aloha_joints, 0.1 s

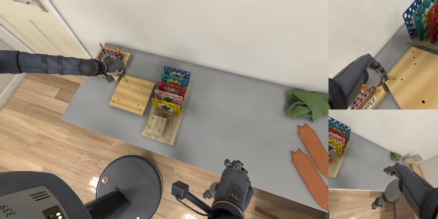R joints 52 74 -51 139 53 -81 61, 431 -263 307, 0 0 -100, 100 0 0, 96, tips 15 -12 123, 21 106 124, 4 106 125, -13 107 122, -28 104 102. L joints 56 68 -88 100 27 -39 71, 544 372 102, 8 1 -100, -99 -9 -8, 0, tips 15 -38 125, 16 -55 126, 6 -43 68, -10 -41 60, -21 -40 54. Torso joints 789. Base. Camera 368 -139 794, 23 27 -93, 67 -74 -5
[0.982, 1.184, -1.535, 1.741, 0.469, -0.679, 1.234, 0.00, 0.015, -0.038, 0.125, 0.016, -0.055, 0.126, 0.006, -0.043, 0.068, -0.010, -0.041, 0.060, -0.021, -0.040, 0.054, 0.915, 1.288, -0.884, 2.426, 0.931, -1.414, 1.070, 1.00, 0.015, -0.012, 0.123, 0.021, 0.106, 0.124, 0.004, 0.106, 0.125, -0.013, 0.107, 0.122, -0.028, 0.104, 0.102, 0.789, 0.000, 0.000, 0.000]

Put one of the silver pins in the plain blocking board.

[0.969, 1.177, -1.532, 1.743, 0.436, -0.692, 1.252, 0.00, 0.016, -0.044, 0.123, 0.017, -0.049, 0.124, 0.006, -0.043, 0.068, -0.010, -0.041, 0.060, -0.021, -0.040, 0.054, 0.915, 1.288, -0.884, 2.425, 0.931, -1.414, 1.070, 1.00, 0.015, -0.012, 0.123, 0.021, 0.106, 0.124, 0.004, 0.106, 0.125, -0.013, 0.107, 0.122, -0.028, 0.104, 0.102, 0.789, 0.000, 0.000, 0.000]
